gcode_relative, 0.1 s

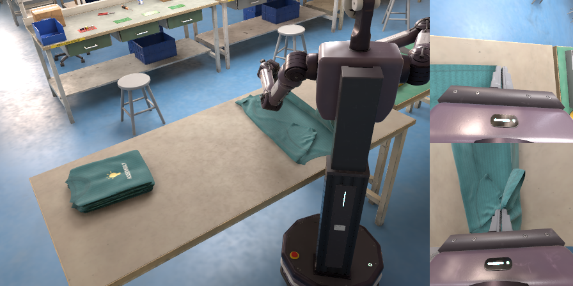R 285 72 171, 8 41 -91, 55 -78 -31, 3. L 695 372 73, 65 -1 -76, 48 -76 43, 2. Base. Camera -1411 189 1147, 78 22 -58, 22 -97 -8

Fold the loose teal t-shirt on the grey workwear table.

T1 G91 G1 X-7.4 Y9.8 Z-0.2 A0.0 B0.0 C0.0 S5.4
T2 G91 G1 X-3.2 Y4.1 Z0.0 A-0.9 B-0.7 C0.2 S1.1
